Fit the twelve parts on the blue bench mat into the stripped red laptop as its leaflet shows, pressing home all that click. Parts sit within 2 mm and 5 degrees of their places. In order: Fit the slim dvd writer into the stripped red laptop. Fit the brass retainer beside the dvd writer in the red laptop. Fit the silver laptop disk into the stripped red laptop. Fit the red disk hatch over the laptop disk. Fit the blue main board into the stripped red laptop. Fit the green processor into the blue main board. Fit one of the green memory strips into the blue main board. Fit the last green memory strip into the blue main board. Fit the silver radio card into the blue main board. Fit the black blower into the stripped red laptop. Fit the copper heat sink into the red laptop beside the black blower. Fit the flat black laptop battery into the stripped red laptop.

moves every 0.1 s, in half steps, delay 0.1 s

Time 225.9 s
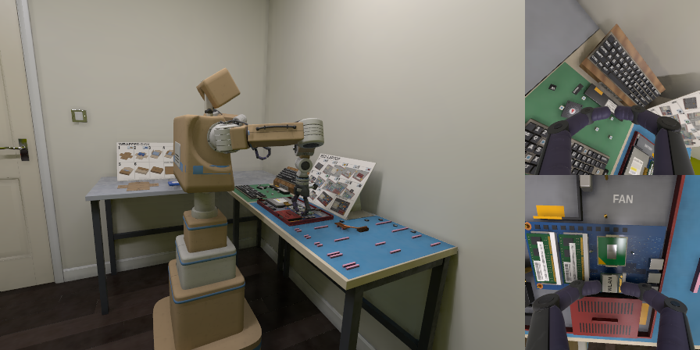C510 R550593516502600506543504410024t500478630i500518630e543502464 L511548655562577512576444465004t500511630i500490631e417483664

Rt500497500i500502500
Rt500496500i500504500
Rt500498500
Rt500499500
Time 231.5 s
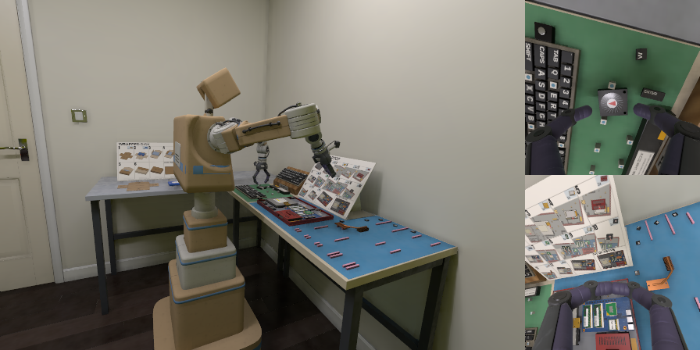C510 R579545510550575542527533409000t500494629i500504629e530493430 L502592652499600500574501567056t500537635i500464636e454496653

hold
L499498497
hold
hold
hold
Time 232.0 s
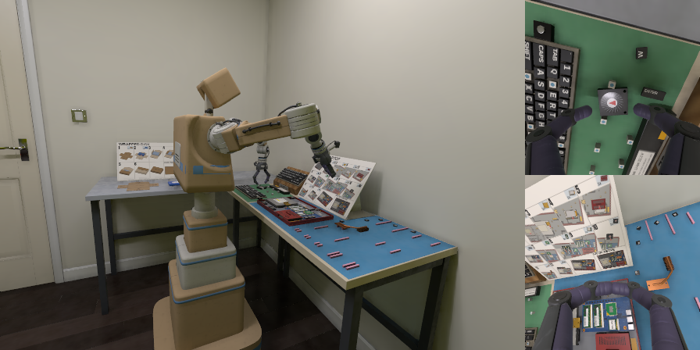C510 R579545510550576542527532409000t500494629i500504629e530493430 L502592652499600500574501567056t500537635i500464636e454497653

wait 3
R497496501
hold
hold
R496498500 L498510499
L501522498500498500500
L502528496
L499530497
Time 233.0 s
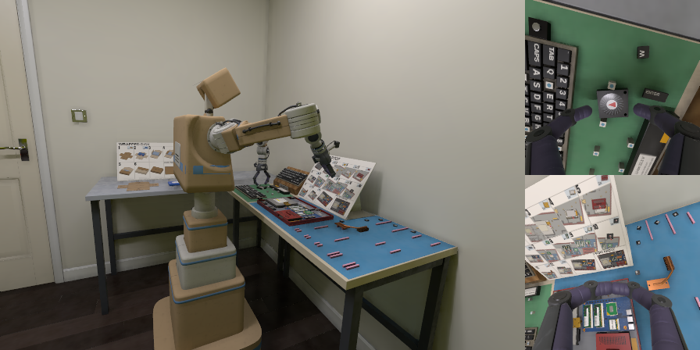C510 R579545510550576542527532409000t500494629i500504629e530493430 L502595652499600500574501567056t500537635i500464636e455498652

L498520499
L498510499
L498502499
L496500498
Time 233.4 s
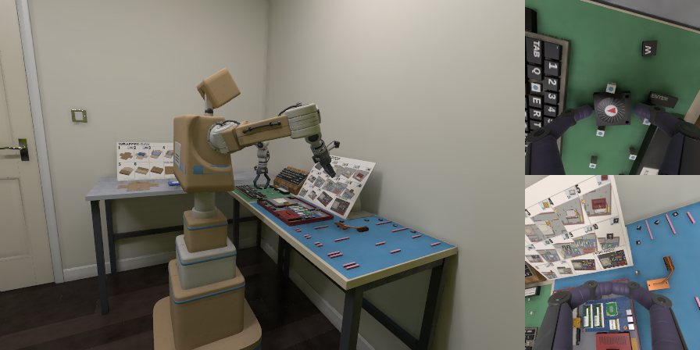C510 R579545510550576542527532409000t500494629i500504629e530493430 L503600651499600500574501567056t500537635i500464636e456501652

Lt500500501
hold
R497496501 Lt500497498i500505495
Lt500495495
Li500505496
Lt500497497i500504498
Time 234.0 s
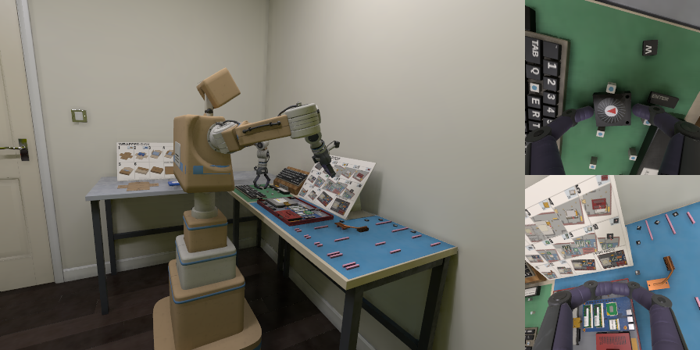C510 R579545510550576542527532409000t500494629i500504629e530493430 L503600651499600500574501567049t500534633i500468632e456502652

Lt500501503i500501500
Lt500500504i500503499
L497500501t500499503i500504499
Lt500497499i500506498
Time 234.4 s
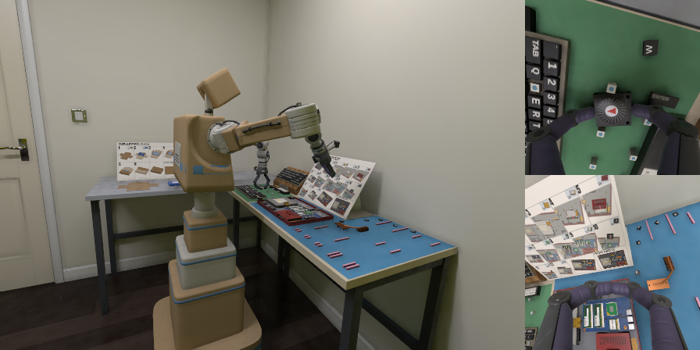C510 R579545510550576542527532409000t500494629i500504629e530493430 L502600651499600500574501567047t500533634i500470631e456502652

Lt500495495i500506498
hold
L498500499t500495497i500507499
Lt500495498i500508498
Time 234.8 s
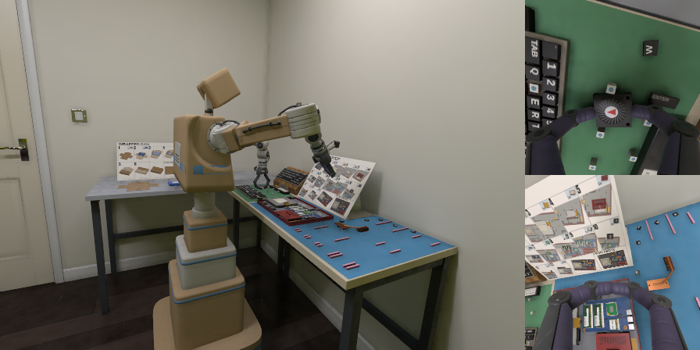C510 R579545510550576542527533409000t500494629i500504629e530493430 L503600651499600500574501567044t500532631i500471630e456502652

hold
hold
hold
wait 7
L496488500
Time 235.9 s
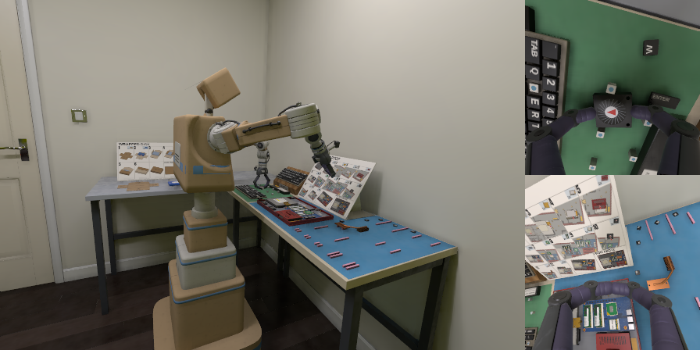C510 R579545510550576542527532409000t500494629i500504629e530493430 L503600651498600499574502567044t500532630i500471630e456502652

L496476500501496498500
L496464505499480497500
L496458509498460499500t500493498i500510498
L497462516498440499500
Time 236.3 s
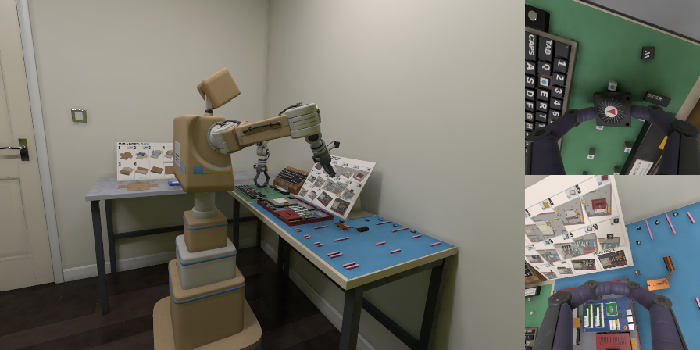C510 R579545510550576542527533409000t500494629i500504629e530493430 L502595652500600499566501575043t500531630i500471630e454500653

L500470524496428498500
L502476529496422498500
L503482532496422500500
L503488532496424500500
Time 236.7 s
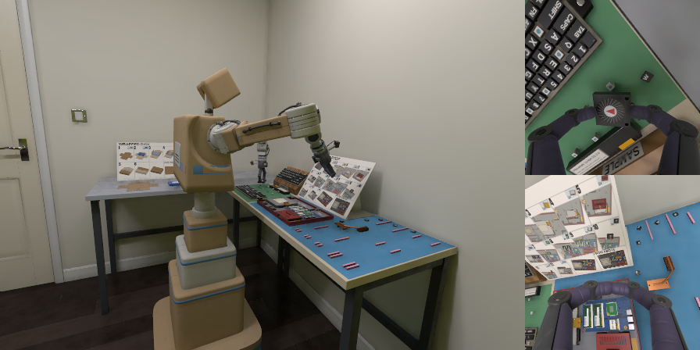C510 R579545510550576542527532409000t500494629i500504629e530493430 L503589657502600497518503598043t500530630i500471632e452499655

L501494531496424500500i500511495
L500496533496424500500
L503496532497430501500e516500490
L502498529497440501500
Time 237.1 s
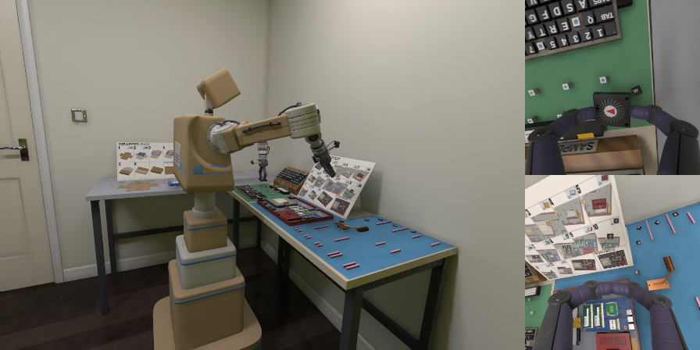C510 R579545510550576542527532409000t500494629i500504629e530493430 L504588664503600494462506592043t500531630i500471632e452502655

L502496525497452501500
L499498517498466499500
L498498510500480500500
L498498505
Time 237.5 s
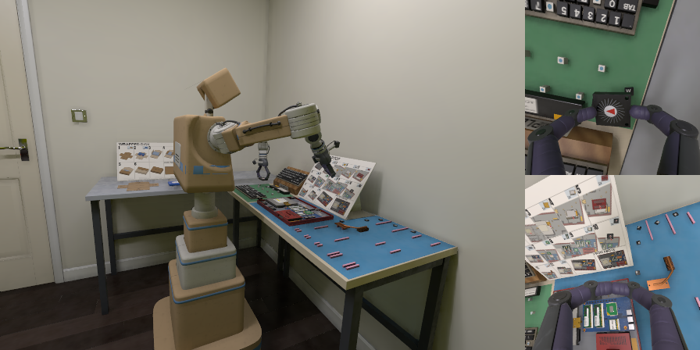C510 R579545510550576542527532409000t500494629i500504629e530493430 L505588669505600494435508575043t500531630i500471632e454502654

L497496501500498500500
hold
hold
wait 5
B500498499
